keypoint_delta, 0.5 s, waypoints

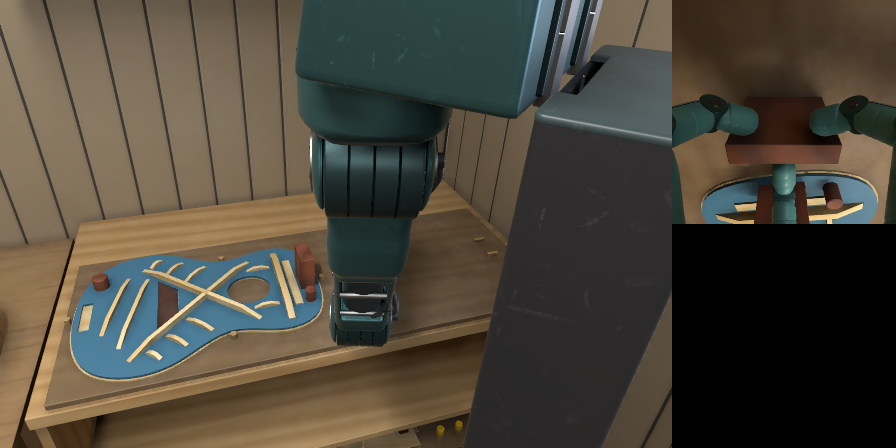R 73 596 856, 0 100 0, -37 0 -93, 41, tips 0 -29 137, 25 14 137, -25 14 137. Base. Camera 665, 0 52 85, 100 0 0

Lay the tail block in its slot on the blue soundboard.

R500509500502500505499500496t500500500i500500500m500500500 B500500500
